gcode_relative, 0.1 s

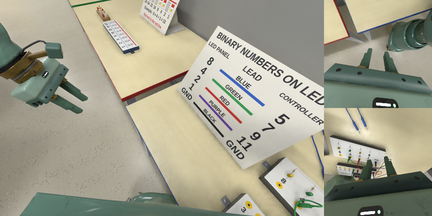R 193 -579 212, -20 8 -98, -39 -92 0, 34. L 391 264 184, 3 -38 -93, -100 -8 0, 34. Base. Head 5 56. Camera 193 7 485, 56 5 -83, 9 -100 0

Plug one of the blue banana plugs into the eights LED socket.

M100 (base) 6.3 1.4 1.5
